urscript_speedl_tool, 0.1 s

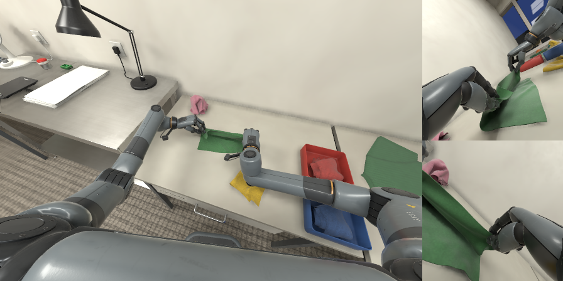R 180 550 436, 23 84 50, 14 -53 83, 0, tips 19 46 121, 24 57 125, 6 44 123, -14 43 56. L -45 561 501, 70 72 -1, -71 68 -20, 0, tips 16 -38 125, 24 -51 125, 6 -49 124, -14 -43 56. Base. Head 6 52. Camera 1419, 0 79 62, 100 0 0

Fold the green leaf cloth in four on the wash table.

speedl(in_tool([0.007, 0.092, -0.019, 0.08, 0.02, -0.05]), a=5) # right
rq_move(255) # right
set_thumb([0.000, 0.000, 0.000]) # right
set_index([0.000, 0.000, 0.000]) # right
set_middle([0.000, 0.000, 0.000]) # right
set_ring([0.000, 0.000, 0.000]) # right
speedl(in_tool([-0.037, -0.031, -0.020, 0.11, -0.04, -0.38]), a=5) # left
rq_move(255) # left
set_thumb([0.000, 0.000, 0.000]) # left
set_index([0.000, 0.000, 0.000]) # left
set_middle([0.000, 0.000, 0.000]) # left
set_ring([0.000, 0.000, 0.000]) # left
set_base([0.000, 0.000, 0.00])
set_head([0.00, 0.00])
